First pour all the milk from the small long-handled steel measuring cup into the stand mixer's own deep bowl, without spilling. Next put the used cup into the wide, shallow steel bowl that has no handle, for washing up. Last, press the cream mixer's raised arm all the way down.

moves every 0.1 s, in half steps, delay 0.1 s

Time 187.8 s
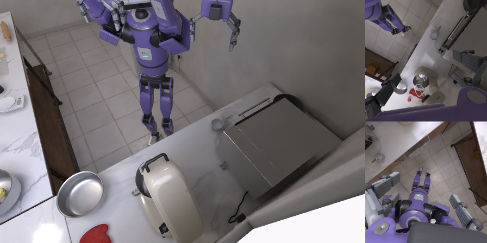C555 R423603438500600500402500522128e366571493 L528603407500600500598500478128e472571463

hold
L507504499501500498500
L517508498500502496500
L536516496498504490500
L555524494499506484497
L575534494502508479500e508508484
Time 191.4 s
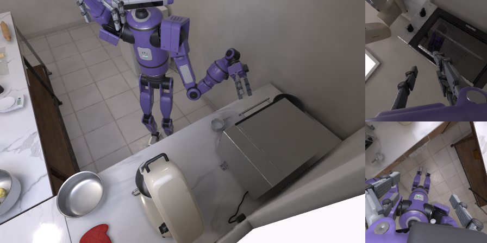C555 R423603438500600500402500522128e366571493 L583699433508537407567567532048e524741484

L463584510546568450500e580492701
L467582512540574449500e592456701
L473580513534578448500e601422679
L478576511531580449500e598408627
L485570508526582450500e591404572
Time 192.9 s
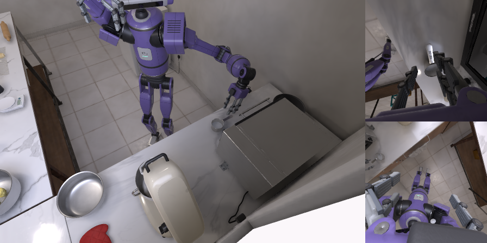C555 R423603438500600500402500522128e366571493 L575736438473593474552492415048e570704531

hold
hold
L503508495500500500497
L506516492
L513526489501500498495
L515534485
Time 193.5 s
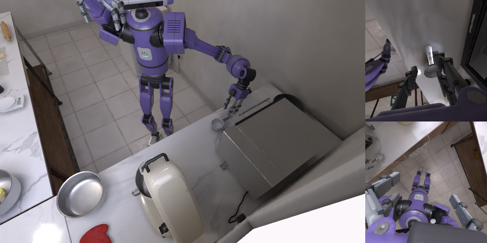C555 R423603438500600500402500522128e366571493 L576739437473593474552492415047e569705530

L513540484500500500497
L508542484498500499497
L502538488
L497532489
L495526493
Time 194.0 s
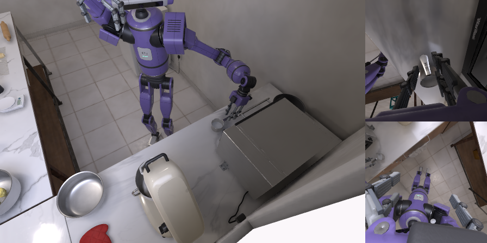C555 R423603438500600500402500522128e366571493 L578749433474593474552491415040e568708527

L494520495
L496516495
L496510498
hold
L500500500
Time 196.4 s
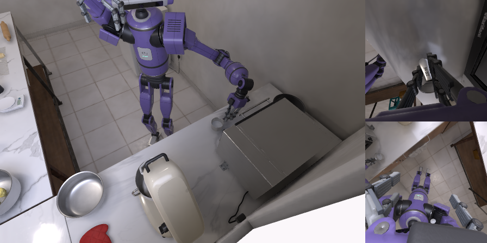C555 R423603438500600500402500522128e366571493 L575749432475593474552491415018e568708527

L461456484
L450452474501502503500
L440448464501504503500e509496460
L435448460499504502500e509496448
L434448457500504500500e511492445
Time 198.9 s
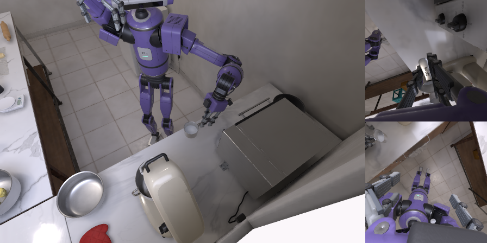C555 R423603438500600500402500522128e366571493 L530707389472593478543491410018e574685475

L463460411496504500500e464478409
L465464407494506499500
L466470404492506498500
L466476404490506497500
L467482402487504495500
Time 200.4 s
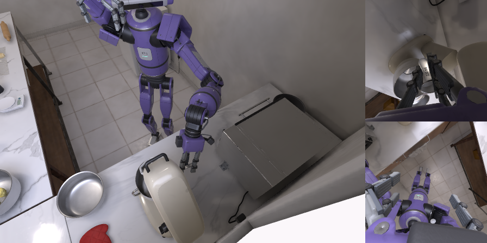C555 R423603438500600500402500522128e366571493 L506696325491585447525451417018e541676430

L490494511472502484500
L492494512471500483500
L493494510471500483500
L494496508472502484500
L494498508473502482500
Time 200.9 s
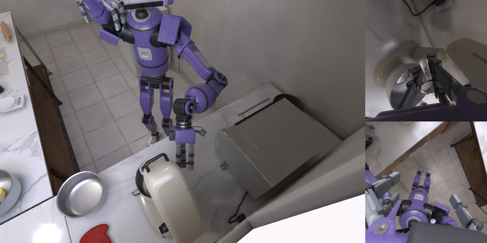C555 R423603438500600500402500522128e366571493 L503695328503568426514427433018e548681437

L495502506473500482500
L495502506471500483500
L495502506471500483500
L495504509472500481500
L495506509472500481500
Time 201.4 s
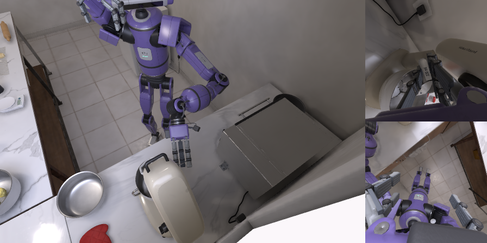C555 R423603438500600500402500522128e366571493 L502695329514544411499411455018e551688443

L495508509472502484500
L494510508472502484500
L494512508471500483500
L495512509471498483500
L494510508472500481500
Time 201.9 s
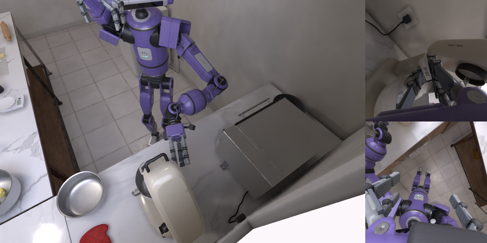C555 R423603438500600500402500522128e366571493 L501698332519516403483403480018e551697448

L494510508472500481500
L495510509472500481500
L495506509471500483500
L495504509472500484500
L494504508476500485500
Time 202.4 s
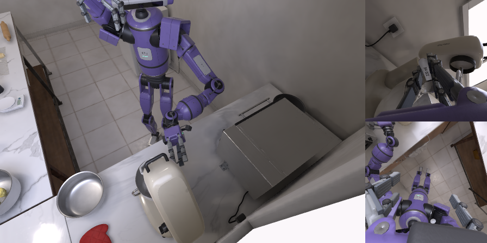C555 R423603438500600500402500522128e366571493 L499700334519487403467406506018e548706452

L495502506481500488500
L496502503488500492500
L499502502492500494500
hold
hold
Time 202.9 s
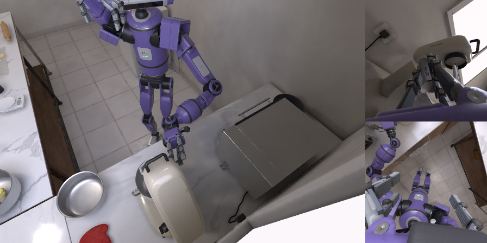C555 R423603438500600500402500522128e366571493 L498701335518475405459410516018e547709453

hold
hold
hold
hold
hold
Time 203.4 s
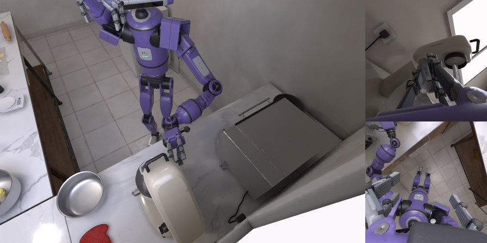C555 R423603438500600500402500522128e366571493 L498701335518475405459410516018e547709453

hold
hold
hold
hold
hold
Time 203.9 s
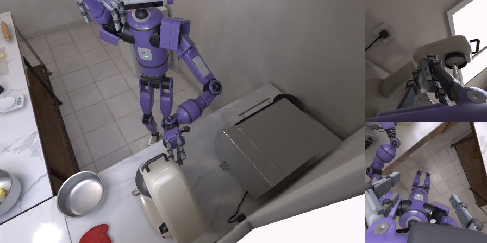C555 R423603438500600500402500522128e366571493 L498701335518475405459410516018e547709453

L503498499505500503500
L504498497510500507500
L505494494517500511500
L506494492525500517500
L507490490534500522500
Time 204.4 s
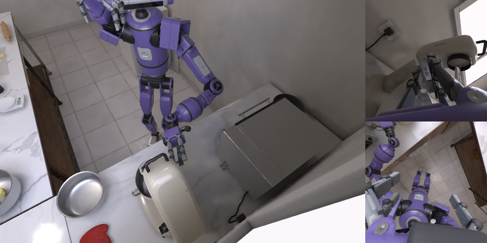C555 R423603438500600500402500522128e366571493 L499700334519490402467406504018e549706452

L506488488541498526500
L509484487545500530500
L511484492545500530500
L520482506542500528500e522438484
L527482521535500527500
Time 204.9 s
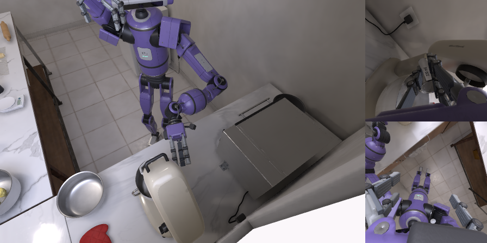C555 R423603438500600500402500522128e366571493 L503696332517533407492407465018e553692446

L537482542530498525500
L541486560527496523500
L535486577522494523500
L523488586519494524500
L496492586521492524500
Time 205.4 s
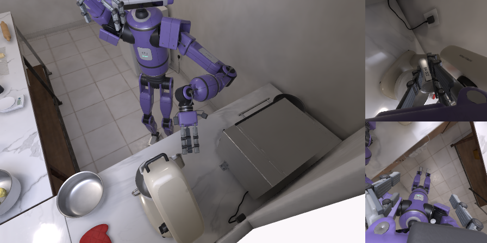C555 R423603438500600500402500522128e366571493 L511692349509556418513418445018e565681456

L469498577523490525500
L439502561523490525500
L414504544524490524500
L399506526523490521500
L389506515519492519500
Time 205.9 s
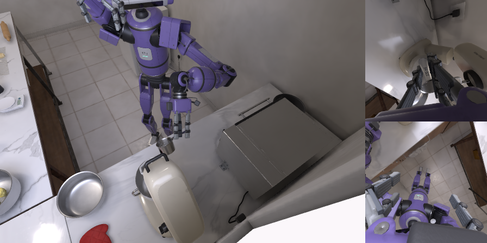C555 R423603438500600500402500522128e366571493 L494692365501573432535436432018e558683447

L385506504516492517500
L386506498514492516500
L385504492514494516500e412500434
L387504489513496514500e417484439
L389502483513494514500e413482446
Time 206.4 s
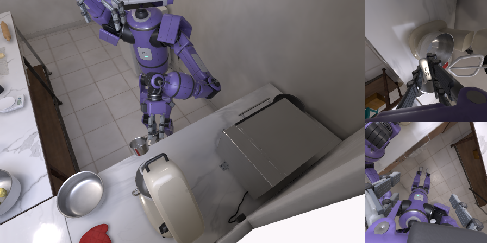C555 R423603438500600500402500522128e366571493 L463693364495582444548453426018e534684428

L388498481513494514500e417472452
L389496479511494513500e414470458
L391498475511494513500
L390496473511494513500
L392492469511494513500
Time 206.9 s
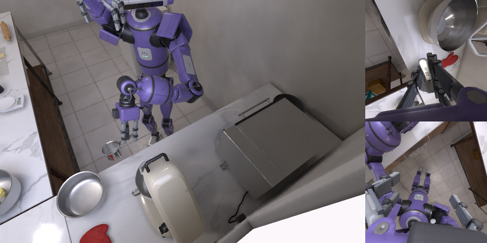C555 R423603438500600500402500522128e366571493 L433693357489588454557468424018e508678416

L393488467511494513500
L396486466511494513500
L399484464511494513500
L405482462511494513500
L419482465509494509500
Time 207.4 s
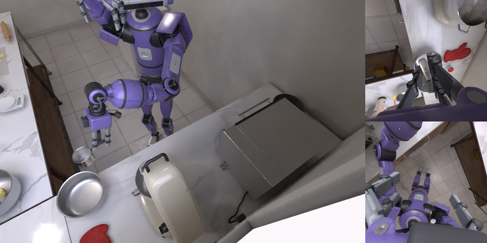C555 R423603438500600500402500522128e366571493 L405689348482592466564485425018e478667414

L439484471507494508500
L459488479503496506500
L474492484502498505500
L489496490
hold
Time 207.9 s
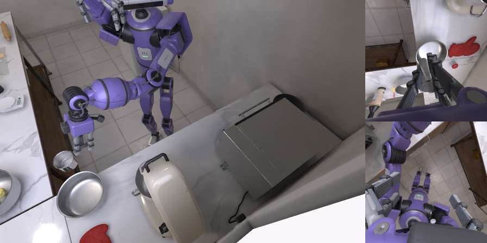C555 R423603438500600500402500522128e366571493 L394686343479593470567492426018e464658416

hold
hold
R500500500 L500502500
R498510495503500499500e486522470 L498516499502500501500e499516493
R497526487e469552434 L499536497503500499500e500542482
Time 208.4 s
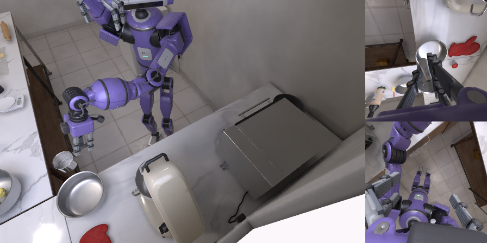C555 R423603438500600500402500522128e365572491 L394687343478593470567492426018e464659415

R495544484504500500500e460576412 L500556496e506572467
R497550489e462584413 L499558493503498499500e510582463
R499552497e467586420 L499552497e507582465
R503544506e478576439 L501540503e506576471
R503538511e488556462 L500532504e504566475
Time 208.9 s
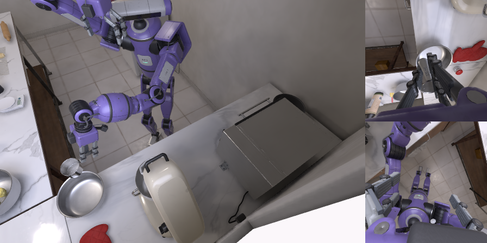C555 R422618435500600502402500522128e356594469 L394704342480594472568493427018e466681407

R503536508e492544480 L500532504e502560479
R501536503e496540487 L500532500e499558479
R500536500e497540489 L499532497e498558481
R501536503e497540492 L500534500e499558484
R502536505e497540496 L501532503497502501500e498556486
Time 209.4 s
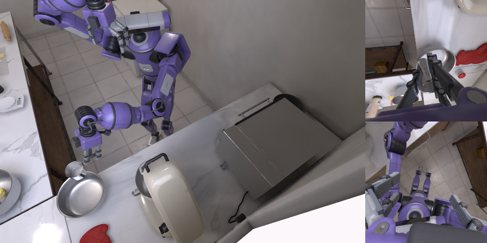C555 R423628436500600502402500522128e354606465 L394713342479594472568493427018e466697402

R502536505498500499500e497538496 L501532503e497552487
R500534504e497538496 L499530502e497548489
R501534503e499538497 L498532499e497546489
R501540503e500540496 L500536500e496550491
R499544497e498544490 L502532501e496550491
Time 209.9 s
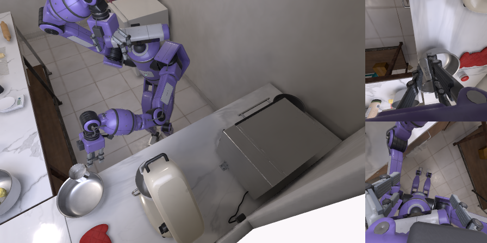C555 R423638437501600501402500522128e354616464 L394722342479593471567492426018e466712399

R498542490503500499500e499546484 L500528500497500501500e495546493
R497532489e503540486 L500518500e495536493
R498518495e502524492 Le493520496
R500506500502500501500e502508496
hold
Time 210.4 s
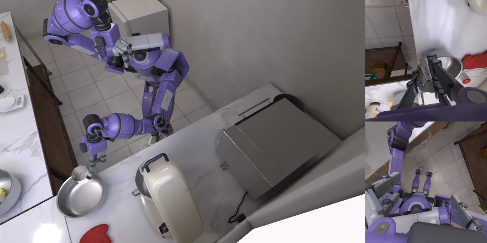C555 R423645436501600503402500522128e354625461 L394726343479593470567492426018e464719397

hold
hold
L499502497
L496502491500498500500
L490504481500496500500
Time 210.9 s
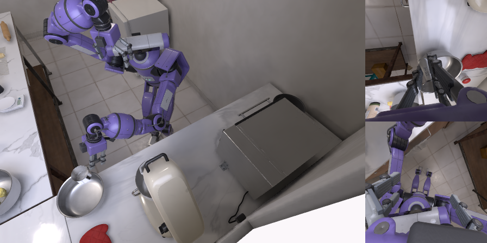C555 R423645436501600503402500522128e354624461 L394726342479593470567492427018e464719397

L480510465498494499500
L472516450497492501500
L465524441497492501500
L464530439497492501500
L468542445497494501500
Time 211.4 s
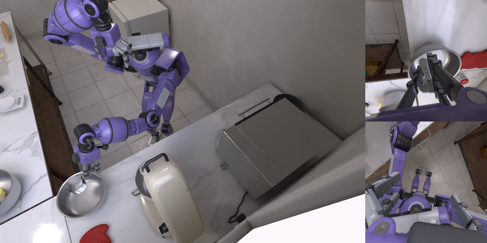C555 R423645436500600503402500522128e354624461 L386731328482593469572492431018e454710399

L475552453497494501500
L482560466
L487560477
L493556487
L495546493
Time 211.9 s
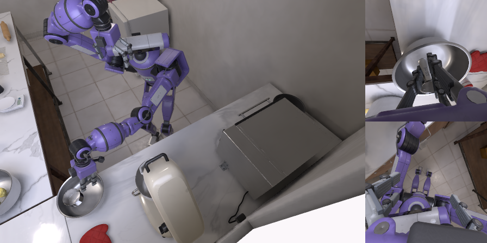C555 R423645436500600503402500522128e354625461 L382747320482593468574491433018e447709401

L497532496
L499524497
L500516500
L500510500500500500514
hold
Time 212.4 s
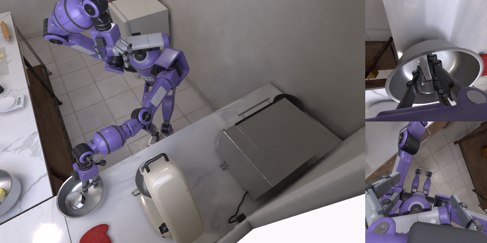C555 R423645436501600503402500522128e354625461 L381752320482593467574491433018e447712402

hold
hold
hold
hold
hold
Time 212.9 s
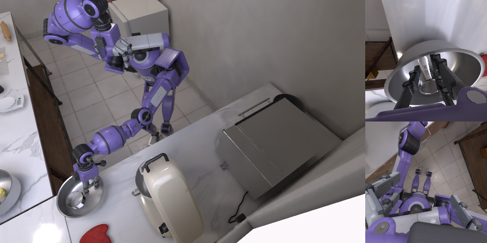C555 R423645436501600503402500522128e354625461 L381753319482593468574491433032e446711402

hold
hold
L502494501
L503488504
L503476506
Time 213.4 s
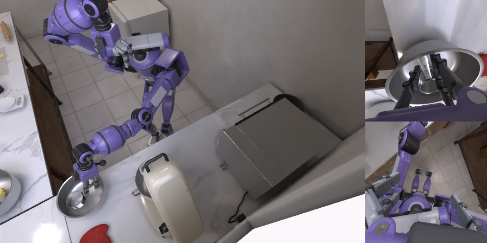C555 R423645436501600503402500522128e354625461 L382751320482593468574491433032e447711402

L505466507
L507448508498502499500
L510434512498504499500
L515422510494512495500
L524414506489520490500
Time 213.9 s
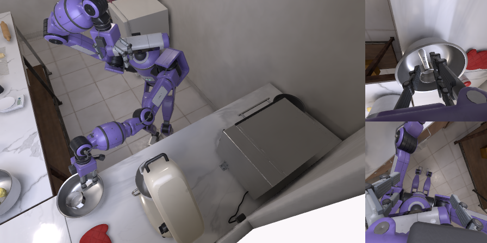C555 R423645436501600503402500522128e354625461 L384736322482592466571488430032e451708400

L530410502484528483500
L537406499480534478494
L540404496475540474500
L546402494474544473490e547458484
L548402494474544471500
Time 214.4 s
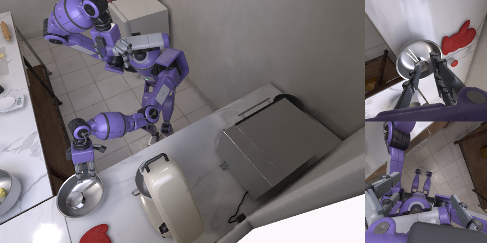C555 R422645436501600503402500522128e354625461 L394710322487587452539460417029e460699396

L549404492475540469489
L548404491475538469500
L549402492478536468495
L551404493479534467500
L554404492481532468496
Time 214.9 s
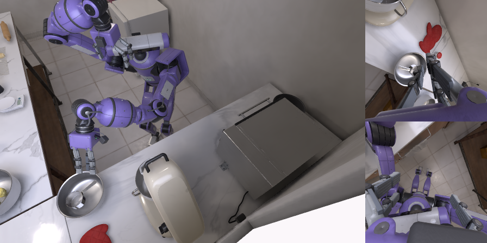C555 R423645436501600503402500522128e354624461 L408683320492577437493437423013e471686394

L554406492481530468500
L555406490481528468500
L556408491482526466500
L561408491483524464491
L564410490485522463500
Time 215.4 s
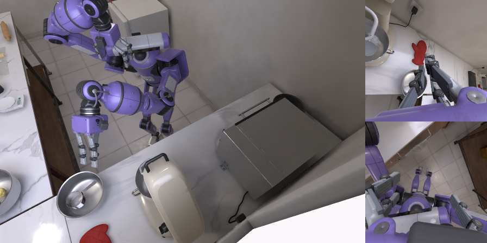C555 R423645436501600503402500522128e354624461 L423657318497567426453434441002e480671396

L566414489485520463500
L568418490486520461500
L574422488489518460500
L579426487489516460500
L585432488490514459500
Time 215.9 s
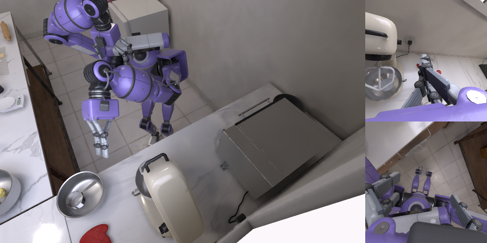C555 R423645436501600503402500522128e354624461 L443635314506558419423452459000e488659401

L591444489493512458500
L594456488495510457500
L597472487497508458500
L594486488501506460500
L582498489501502467500
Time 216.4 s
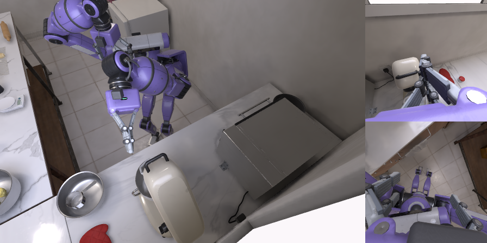C555 R423645436501600503402500522128e354624461 L469625311520550416406485469000e499654404

L567504492500500473500
L546506494501500480500
L529506497501500489500
L513504497500500496500
L503502499
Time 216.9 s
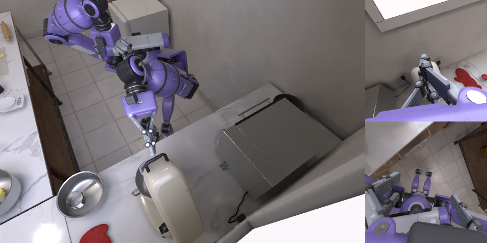C555 R423645436501600503402500522128e354624461 L480626310527547416405500469000e506656405

hold
hold
hold
hold
hold
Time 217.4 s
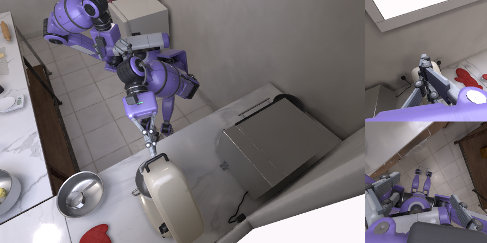C555 R423645436501600503402500522128e354624461 L480626310527547416405500469000e506656405

hold
hold
hold
hold
hold
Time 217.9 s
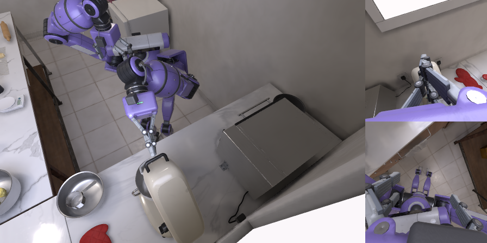C555 R423645436501600503402500522128e354624461 L480626310527547416405500469000e506656405

hold
hold
hold
hold
hold
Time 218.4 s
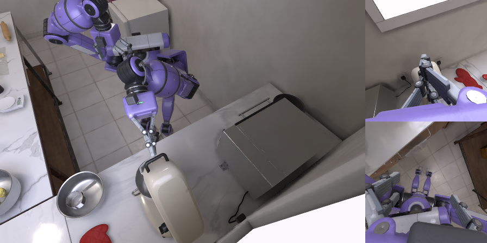C555 R423645436501600503402500522128e354624461 L480626310527547416405500469000e506656405

hold
L504504497
L506508492
L509514487e505502498
L508520484e511504501
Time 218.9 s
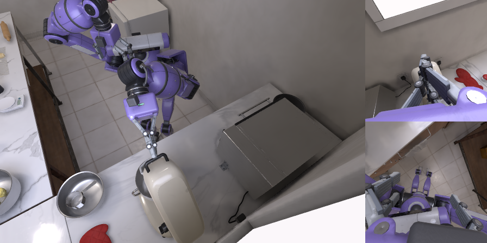C555 R423645436501600503402500522128e354624461 L481628308527547416405500469000e507657405

L508524488e514512498
L504524497
L496522507497500501500
L490520515496500500500
L485526524496500498500
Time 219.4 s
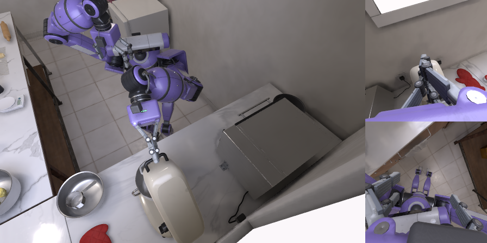C555 R423645436501600503402500522128e354624461 L481633309527544415405499469000e512661404

L481532528497500496500
L479536532497500496500
L478540534496500498500
L478544538495500497500
L474548541493498496500
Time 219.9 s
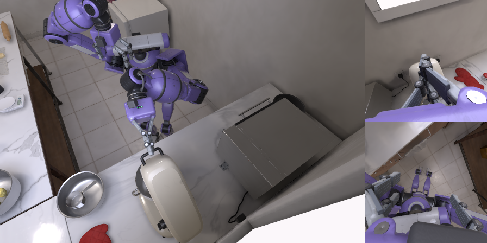C555 R423645436501600503402500522128e354625461 L475641319528539412405500470000e519666405

L473552543493498496500
L474556541493500496500
L475556539491500495500
L476558537490500497500
L477562535492498498500
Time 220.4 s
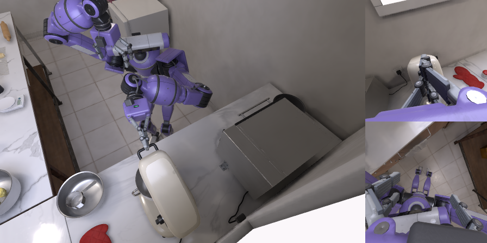C555 R423645436501600503402500522128e354625461 L468655330529529409405499470000e524674405

L478562534493498496500
L480562530493500496500
L484562528493500496500
L485558524493500496500
L488554519492500498500
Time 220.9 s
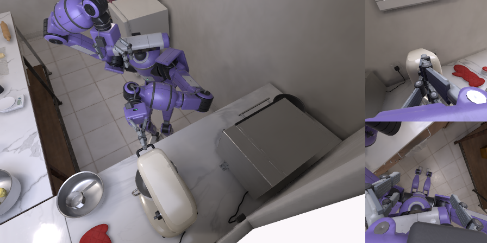C555 R423645436501600503402500522128e354625461 L463671338530521407405500469000e526681404

L490546515494500499500e501514498
L492540512496498498500
L494534511496498498500
L495530509496500498500
L497524505
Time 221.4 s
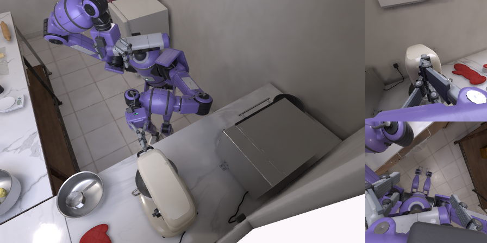C555 R422645436501600503402500522128e354625461 L461682342531515406405500469000e526685403

L498518504
L499512502500500500500
L499508502
hold
hold
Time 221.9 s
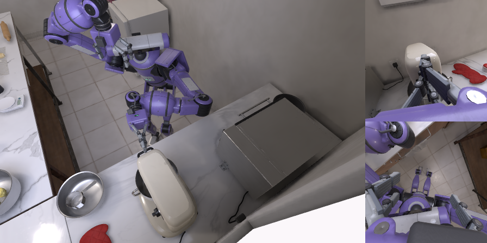C555 R423645436501600503402500522128e354625461 L461684342531514406405499469000e526686403

hold
hold
hold
hold
hold
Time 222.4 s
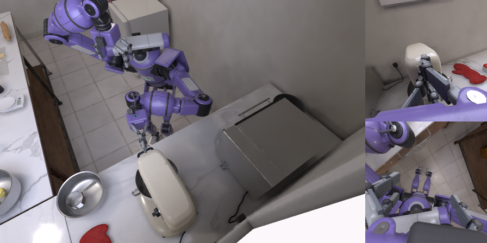C555 R423645436501600503402500522128e354625461 L461684342531514406405499469000e526687403

hold
hold
hold
hold
hold
